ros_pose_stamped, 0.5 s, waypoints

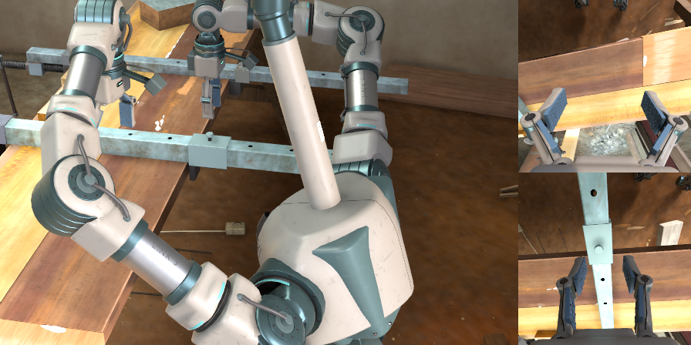R 492 -423 946, -1 0 -100, -19 98 0, 50. L 451 38 1107, 0 0 -100, 0 100 0, 96. Base. Camera -283 1113 1825, 34 -78 -52, -92 -40 1
right_pose: {position: {x: 0.4922, y: -0.4228, z: 0.9460}, orientation: {x: 0.098, y: -0.995, z: -0.002, w: 0.006}}
right_gripper: {position: 0.0496}
left_pose: {position: {x: 0.4513, y: 0.0378, z: 1.1070}, orientation: {x: 0.000, y: -1.000, z: -0.001, w: 0.001}}
left_gripper: {position: 0.0960}
base: {forward: 0.0000, left: 0.0000, turn_left: 0.000}

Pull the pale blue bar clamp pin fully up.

right_pose: {position: {x: 0.5047, y: -0.4338, z: 0.9346}, orientation: {x: 0.107, y: -0.994, z: -0.002, w: 0.000}}
left_pose: {position: {x: 0.4509, y: 0.0378, z: 1.1070}, orientation: {x: 0.000, y: -1.000, z: -0.001, w: 0.000}}
